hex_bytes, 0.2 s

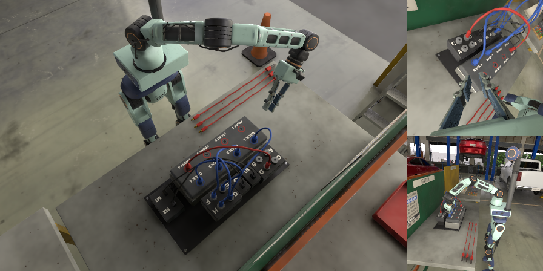R 265 912 661, -38 78 -49, -82 -53 -21, 24. Base. Camera 1161, -1 87 50, 100 1 0

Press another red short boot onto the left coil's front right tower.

73486E80C7EC7CD647D2F800800800
